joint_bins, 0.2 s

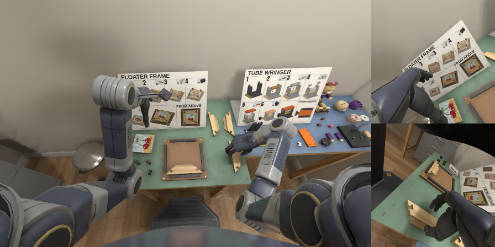R joints 16 10 15 90 32 -115 -109, 352 -258 45, 0 -1 -100, 4 100 -1, 42, tips 15 18 124, 24 75 125, 7 75 125, -10 40 66, -21 39 59. L joints -11 30 -6 120 -8 -115 12, 448 120 275, 0 0 -100, -100 0 0, 96, tips 15 12 123, 21 -106 124, 4 -106 125, -13 -107 122, -28 -104 102. Torso joints 662. Base. Camera 103 -4 710, 54 -3 -84, -5 -100 0

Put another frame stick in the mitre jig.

128 129 128 124 126 130 125 112 128 128 128 128 128 128 128 128 128 128 128 128 128 128 128 128 128 128 128 128 128 128 255 128 128 128 128 128 128 128 128 128 128 128 128 128 128 128 128 128 128 128
